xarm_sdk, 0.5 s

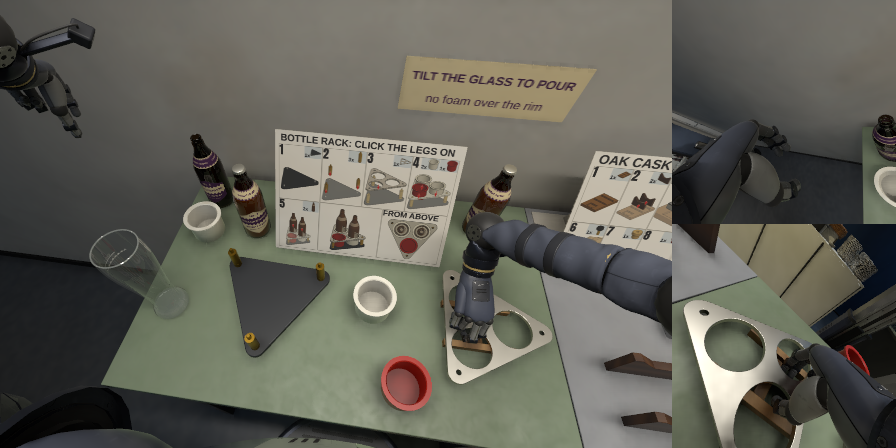R 416 -238 880, -1 4 -100, -99 -11 0, 36, tips 15 29 124, 21 81 125, 4 79 125, -10 37 92, -24 50 89. L 530 548 1233, 0 8 -100, -75 -66 -6, 42, tips 15 -19 125, 24 -75 125, 6 -75 125, -10 -40 66, -22 -39 60. Base. Head 9 54. Camera 122 11 1598, 57 9 -81, 15 -99 0
right.set_servo_cartesian([416.3, -237.9, 880.4, 179.9, 2.2, -84.0])
right.set_gripper_position(320)
right.move_thumb(14.9, 29.2, 123.9)
right.move_index(21.2, 81.5, 125.4)
right.move_middle(4.2, 79.1, 125.2)
right.move_ring(-10.2, 37.0, 92.0)
right.move_little(-23.8, 49.5, 89.0)
left.set_servo_cartesian([530.5, 547.5, 1233.1, -176.8, 3.4, -48.5])
left.set_gripper_position(367)
left.move_thumb(15.5, -18.5, 124.6)
left.move_index(24.2, -74.6, 125.1)
left.move_middle(6.3, -75.5, 125.2)
left.move_ring(-10.2, -39.7, 66.4)
left.move_little(-21.6, -39.1, 59.7)
base.move(0.0, 0.0, 0.0)
head.move(8.8, 54.4)

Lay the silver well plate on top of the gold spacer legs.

right.set_servo_cartesian([417.2, -237.9, 879.3, 180.0, 2.2, -84.0])
right.set_gripper_position(250)
right.move_thumb(15.9, 35.3, 124.2)
right.move_index(21.2, 73.5, 125.4)
right.move_middle(4.2, 71.1, 125.1)
right.move_ring(-10.2, 38.1, 100.2)
right.move_little(-23.8, 52.6, 95.1)
left.set_servo_cartesian([530.6, 547.5, 1233.0, -176.9, 3.4, -48.5])
left.set_gripper_position(364)
left.move_thumb(15.6, -18.6, 124.6)
left.move_index(24.2, -74.4, 125.1)
left.move_middle(6.2, -75.5, 124.7)
left.move_ring(-10.2, -39.7, 66.5)
left.move_little(-20.9, -39.0, 59.2)
